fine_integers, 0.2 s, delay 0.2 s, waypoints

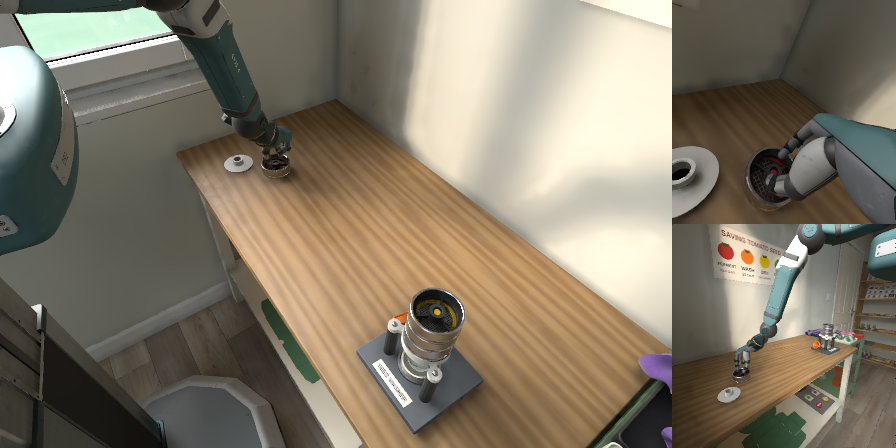R 499 444 51, -10 25 -96, 92 39 1, 15, tips 15 26 124, 16 68 125, 6 43 73. Camera 259 -436 718, 30 62 -72, 90 -43 0
49875,44408,5092,-16019,-24251,-2299,1484,1521,2586,12363,1562,6795,12474,597,4345,7274

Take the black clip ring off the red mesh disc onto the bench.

49875,44408,4692,-16480,-23485,-2643,933,1529,2835,12385,1568,6496,12498,584,4334,7398
